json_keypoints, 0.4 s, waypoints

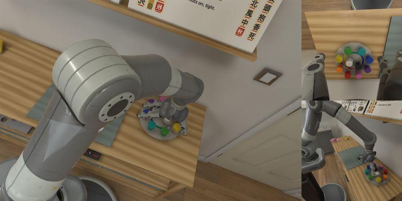R 504 -293 186, 0 0 -100, 10 100 0, 152, tips 0 -93 176, 30 125 157, 0 91 178, -30 125 157. Base. Camera 85 -201 926, 57 1 -82, 29 -94 19
{"arm": {"points": [503.7, -293.6, 305.7, 495.4, -379.1, 185.5, 512.1, -207.6, 185.9], "thumb": [0.0, -93.1, 175.7], "index": [30.3, 124.8, 156.8], "middle": [0.0, 90.6, 178.2], "ring": [-30.3, 124.6, 157.1]}, "base": [0.0, 0.0, 0.000]}

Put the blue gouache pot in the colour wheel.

{"done": true}
